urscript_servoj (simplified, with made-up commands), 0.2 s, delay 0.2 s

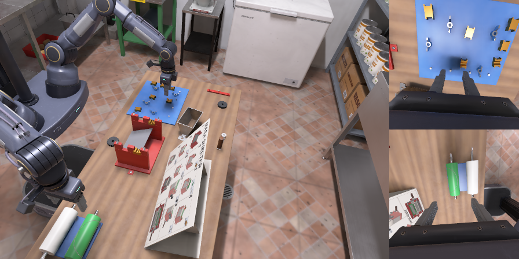R joints 16 32 -4 60 -17 82 -109, 530 -441 233, 0 0 -100, -100 -3 0, 75. L joints 2 42 -7 76 -17 61 6, 561 285 105, -1 -1 -100, -8 100 0, 37. Torso joints 505. Base. Camera 908 -680 933, -13 67 -73, 96 27 8
right: servoj([0.2755, 0.5565, -0.0738, 1.0412, -0.2919, 1.4266, -1.9103])
right: rq_move(81)
left: servoj([0.0271, 0.7371, -0.1274, 1.3225, -0.2943, 1.0670, 0.0964])
left: rq_move(168)
set_torso([0.505])
set_base([0.000, 0.000, 0.0000])

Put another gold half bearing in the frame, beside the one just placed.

left: servoj([0.1188, 0.8100, -0.1374, 1.3441, -0.2970, 0.9433, 0.0350])
